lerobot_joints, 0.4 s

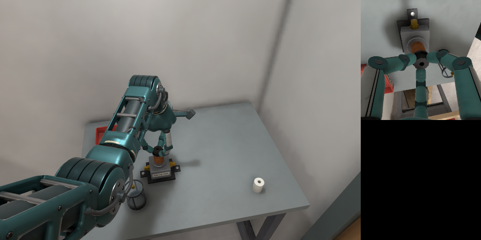R joints 41 37 58 -5 -67 -169, 473 -342 123, -12 15 -98, -63 76 19, 22, tips 0 -18 150, 17 10 152, -17 10 152. Torso joints 843. Base. Camera 21 -185 716, 63 -33 -71, -47 -88 -1
{"j1.pos": 40.6, "j2.pos": 36.8, "j3.pos": 58.3, "j4.pos": -5.0, "j5.pos": -66.6, "j6.pos": -169.4, "grip.pos": 15, "thumb_x.pos": 0.0, "thumb_y.pos": -17.6, "thumb_z.pos": 150.3, "index_x.pos": 17.5, "index_y.pos": 10.1, "index_z.pos": 152.1, "middle_x.pos": -17.4, "middle_y.pos": 10.0, "middle_z.pos": 152.0, "t1.pos": 842.6, "forward.pos": 0.0, "left.pos": 0.0, "turn_left.pos": 0.0}

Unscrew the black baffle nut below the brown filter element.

{"j1.pos": 39.9, "j2.pos": 37.3, "j3.pos": 57.2, "j4.pos": -14.2, "j5.pos": -69.6, "j6.pos": -148.9, "grip.pos": 25, "thumb_x.pos": 0.0, "thumb_y.pos": -27.9, "thumb_z.pos": 151.5, "index_x.pos": 24.7, "index_y.pos": 14.0, "index_z.pos": 152.0, "middle_x.pos": -24.5, "middle_y.pos": 13.9, "middle_z.pos": 151.9, "t1.pos": 842.5, "forward.pos": 0.1, "left.pos": 0.0, "turn_left.pos": 0.0}
